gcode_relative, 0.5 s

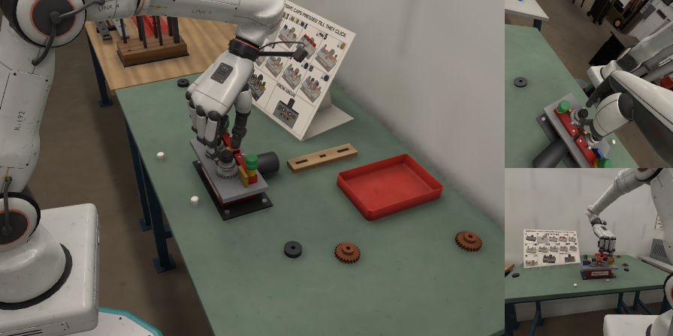R 485 135 139, 0 1 -100, -82 -58 -1, 18, tips 22 39 177, 21 95 178, 9 61 105, -14 57 94, -31 55 85. Base. Camera 358 -676 755, 17 75 -64, 98 -22 0

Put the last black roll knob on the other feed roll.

G91 G1 X-0.5 Y-0.1 Z0.7 A-0.2 B0.1 C53.9 S17.9
